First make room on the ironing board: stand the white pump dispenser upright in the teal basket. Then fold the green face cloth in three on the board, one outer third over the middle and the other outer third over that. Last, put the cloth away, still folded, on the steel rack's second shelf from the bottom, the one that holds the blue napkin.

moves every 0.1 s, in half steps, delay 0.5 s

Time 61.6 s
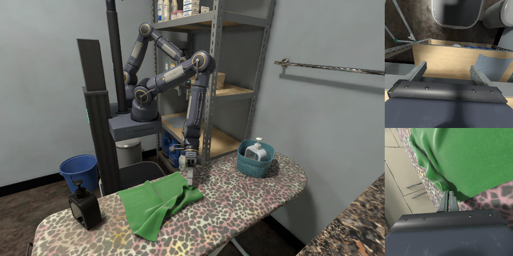C524 R504633398500570428502572570002e512517461 L489581561500600500447500585110e426481583

hold
hold
L497498499
R497500502500498500500
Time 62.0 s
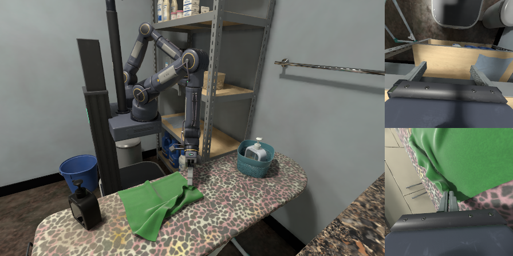C524 R504633398500570429502571570002e503514446 L489581561500600500447500585110e426480583

R497502507498496501500
R498504511497494499500
R499506513497492499500
R497504514498490501500
R498504515498490501500
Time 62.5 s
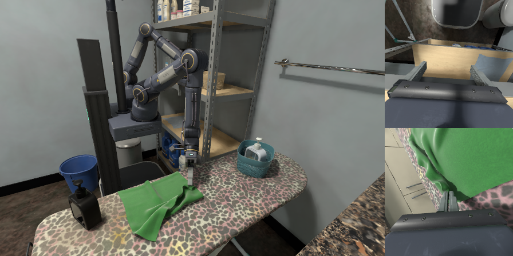C524 R504633398500570429502571570002e503514445 L489581561500600500447500585110e426480583

R498504515500490500500
R498504515500492500500
R497502514498494501500e501508494
R498502511498494501500e501508494
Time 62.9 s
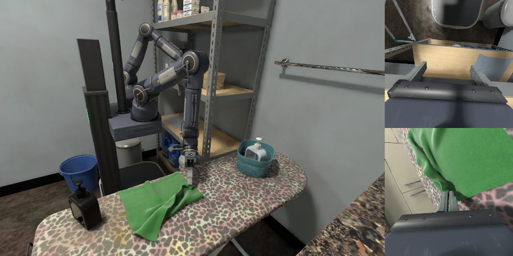C524 R504634400504569428497572569002e504515445 L489581561500600500447500585110e426480583

R498500504
R498500501
hold
hold
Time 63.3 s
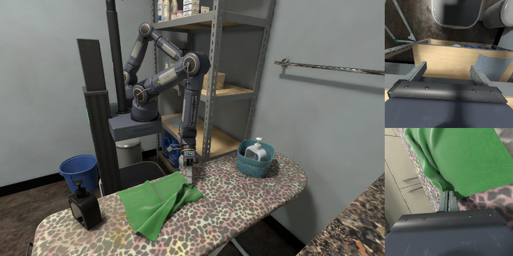C524 R504635404508569428493573568002e504517445 L489581561500600500447500585110e426480583

R498496501499500498515
R497494499499500498521
R497492499500500500500
R497490499500500500526
R499484506
R496478509
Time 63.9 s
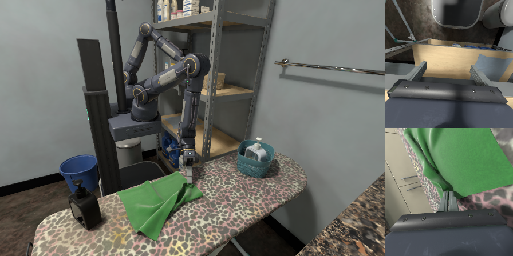C524 R504636404509569428492573568002e505517445 L489581561500600500447500585110e426480583

R495470518
R494466520
R496476517
R497488507500500500505
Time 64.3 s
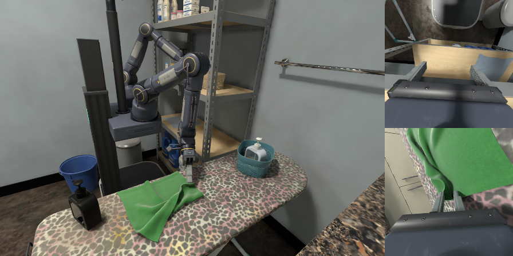C524 R504634404509568428492573568028e504516445 L489581561500600500447500585110e426480583

hold
R499498498
hold
R497498499500500500497
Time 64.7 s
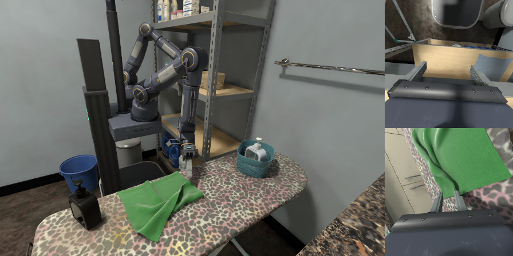C524 R503629407509568428492573568028e502511447 L489581561500600500447500585110e426480583

hold
R498498501
R498498501500500500507
hold
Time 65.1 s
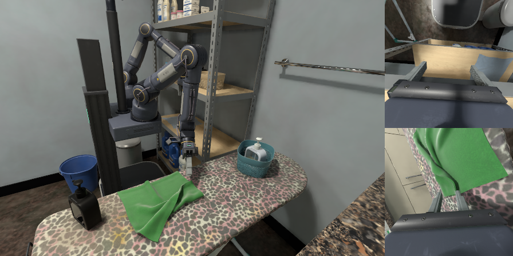C524 R503628408509568428492573568033e502510448 L489581561500600500447500585110e426480583

R499496498502498499500
R498490497504492500500
R496484490508488502500
R496482486509482504500
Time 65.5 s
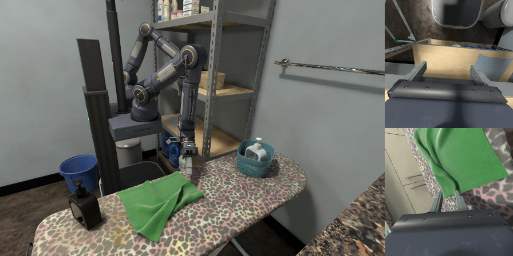C524 R503628408509568428492573568030e501510448 L489581561500600500447500585110e426480583

R494478480512478504500
R491476475514476503500
R489478471517474504500
R487484468517472504500
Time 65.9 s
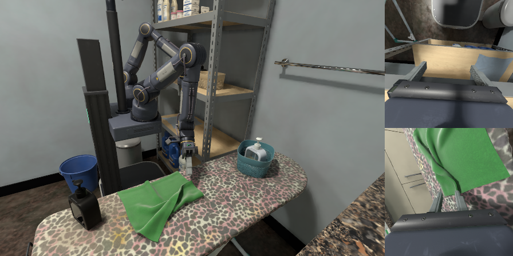C524 R503626407512571430488571570030e499507447 L489581561500600500447500585110e426480583

R486490466517478504500
R482496461518486505500
R477498453520492509500
R474500448521496510500
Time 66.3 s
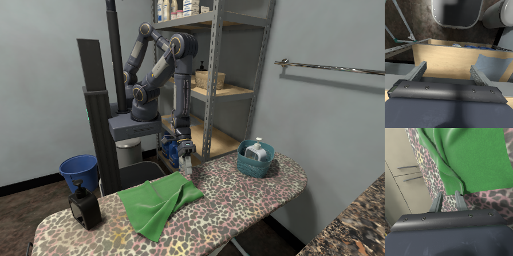C524 R502623403520576439476564573030e491501445 L489581561500600500447500585110e426480583

R468502439521500510500
R464504435523502509500
R462502437523502509500
R464496435521502510500
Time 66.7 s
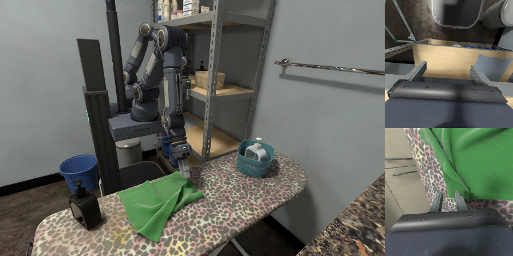C524 R499622394523585454462552577030e478495440 L489581561500600500447500585110e426480583

R465498437520500509500e459526462
R464502440520500509500e470532464
R464508444519500507500
R466512443517500508500
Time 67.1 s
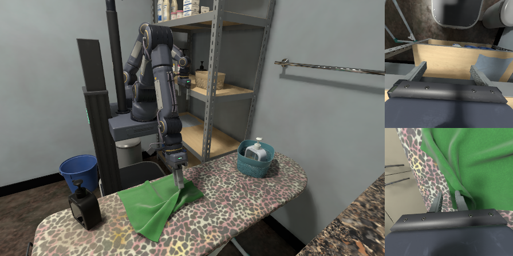C524 R492622380516593468459536584030e466497430 L489581561500600500447500585110e426480583

R466518443517500508500
R467524445515500509500
R469528448514500507500
R470528453513500506500
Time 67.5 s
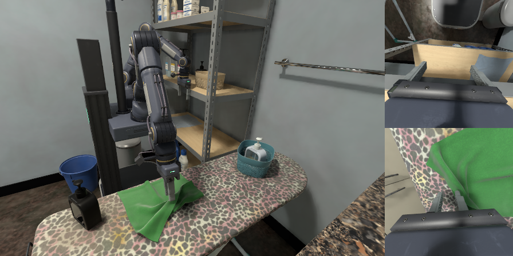C524 R485623368510598481457521588030e458503423 L489581561500600500447500585110e426481583

R471526459510502505500
R479520471508500505500
R487512480507500503500
R495504492
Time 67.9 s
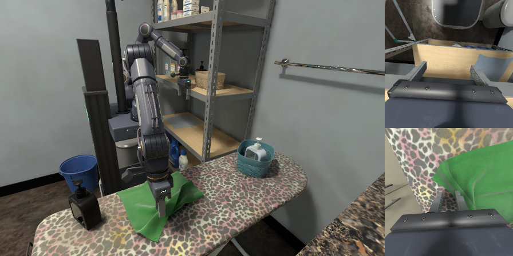C524 R479627357504600492456509589030e456512416 L489581561500600500447500585110e426481583

hold
hold
hold
R500500500500500500503
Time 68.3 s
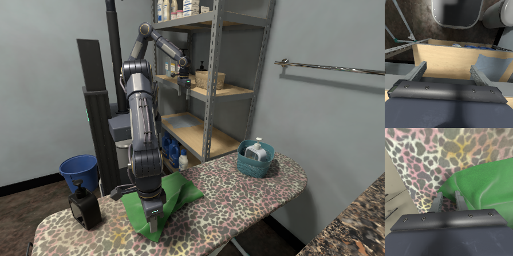C524 R474633349500600500456500590030e455526409 L489581561500600500447500585110e426481583

R503502498
R508506497
R508506497
R508504497
R505504497
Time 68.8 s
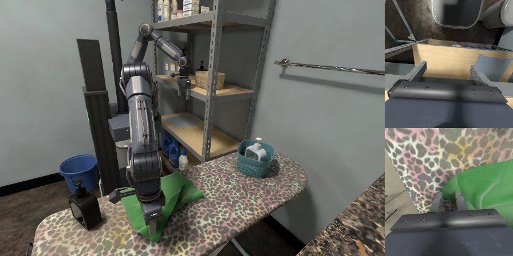C524 R474633349500600501457500590030e455526409 L489581561500600500447500585110e426481583

R503508498
R500510500
R499510503
R498510501498500501500
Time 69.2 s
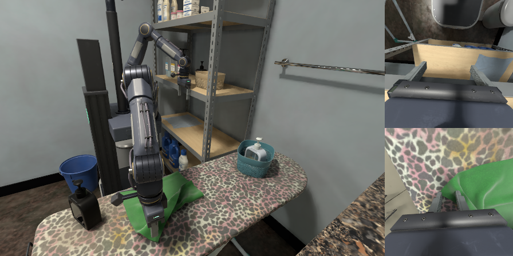C524 R476634348500600501457499590033e456529408 L489581561500600500447500585110e426481583

R498510501
R498510501
R498508501
R498508501
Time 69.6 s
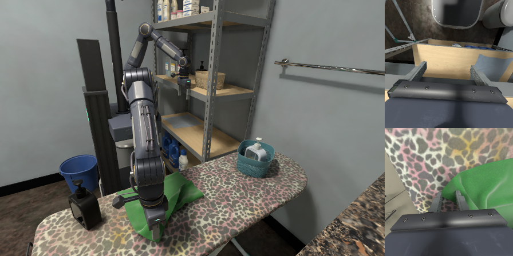C524 R476636348500600501457499590033e456530408 L489581561500600500447500585110e426481583

R498506501
R498506501
R500504500
hold
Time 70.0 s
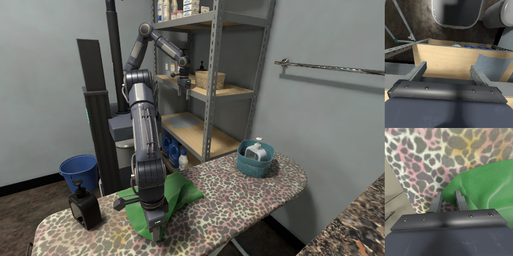C524 R476639348500600500457500590033e457532407 L489581561500600500447500585110e426481583

R498502501
R498504501
R498506501
R498498501
